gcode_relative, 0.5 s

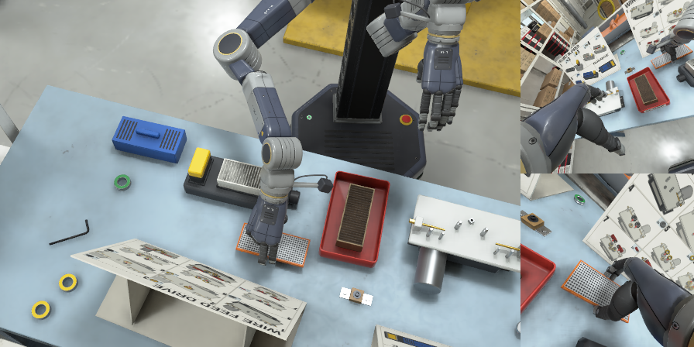R 698 -302 894, 0 0 -100, 97 -24 0, 62, tips 16 8 124, 24 85 125, 6 85 125, -10 42 56, -22 41 51. L 476 -4 1141, 0 0 -100, -100 0 0, 96, tips 15 12 123, 21 -106 124, 4 -106 125, -13 -107 122, -28 -104 102. Camera 1210 -299 2165, -48 -3 -88, -4 100 -1

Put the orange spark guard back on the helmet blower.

T1 G91 G1 X0.0 Y-0.9 Z7.4 A0.0 B0.0 C0.0 S47.1
T1 M100 (ring) -0.2 1.6 -1.2
